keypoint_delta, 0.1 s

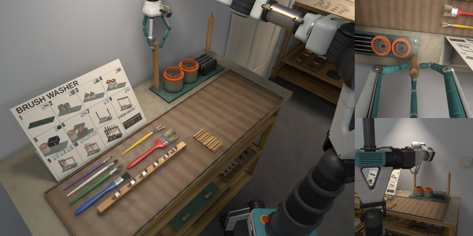R -87 603 1019, 0 100 0, -94 0 -35, 34, tips 0 -23 199, 20 12 200, -20 12 199. Base. Camera 851, 1 72 70, 100 -2 0

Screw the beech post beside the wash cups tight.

R499500500501499509501499489t500501500i500500500m500500500 B500500500
